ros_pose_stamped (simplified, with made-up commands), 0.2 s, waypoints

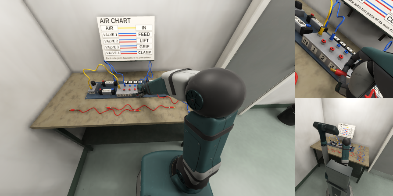R 536 231 923, 9 19 -98, 97 22 13, 1, tips 18 35 106, 19 57 107, 6 45 62. Base. Head 0 49. Camera 18 173 1473, 66 0 -75, -1 -100 0
pose: {position: {x: 0.5360, y: 0.2307, z: 0.9229}, orientation: {x: -0.617, y: -0.780, z: -0.103, w: 0.024}}
gripper: {position: 0.0012}
thumb: {thumb_x: 0.0177, thumb_y: 0.0346, thumb_z: 0.1058}
index: {index_x: 0.0193, index_y: 0.0569, index_z: 0.1071}
middle: {middle_x: 0.0064, middle_y: 0.0447, middle_z: 0.0619}
base: {forward: 0.0000, left: 0.0000, turn_left: 0.000}
head: {pan: -0.007, tilt: 0.849}

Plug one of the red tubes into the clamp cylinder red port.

pose: {position: {x: 0.5667, y: 0.1828, z: 0.9298}, orientation: {x: -0.559, y: -0.822, z: -0.068, w: -0.083}}
gripper: {position: 0.0000}
thumb: {thumb_x: 0.0197, thumb_y: 0.0496, thumb_z: 0.0978}
index: {index_x: 0.0213, index_y: 0.0439, index_z: 0.0991}
middle: {middle_x: 0.0065, middle_y: 0.0447, middle_z: 0.0628}
head: {pan: -0.008, tilt: 0.849}
